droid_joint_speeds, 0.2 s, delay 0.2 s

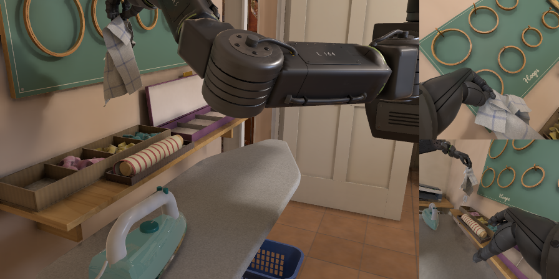R joints 46 69 -44 104 125 -42 -24, 515 -208 1162, 3 63 -77, 73 52 45, 71, tips 13 -1 106, 18 81 106, 3 84 105, -10 85 102, -23 82 89. L joints 89 60 -61 100 58 -46 33, 641 258 1375, 65 -17 -74, -72 19 -67, 0, tips 12 -51 97, 16 -38 102, 2 -46 104, -11 -41 103, -23 -43 92. Torso joints 832. Base. Camera 37 911 1366, 48 -82 -30, -87 -50 0

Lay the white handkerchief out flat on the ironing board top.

[-0.10, -0.20, -0.03, -0.12, 0.34, 0.16, -0.09, 0.10, 0.000, -0.010, -0.003, -0.002, 0.005, -0.001, 0.000, -0.006, 0.000, 0.000, -0.007, 0.000, -0.001, -0.008, 0.003, 0.02, 0.05, -0.08, 0.27, 0.07, 0.09, 0.06, 1.00, 0.000, 0.000, 0.000, 0.000, 0.000, 0.000, 0.000, 0.000, 0.000, 0.000, 0.000, 0.000, 0.000, 0.000, 0.000, 0.015, 0.000, 0.000, 0.00]
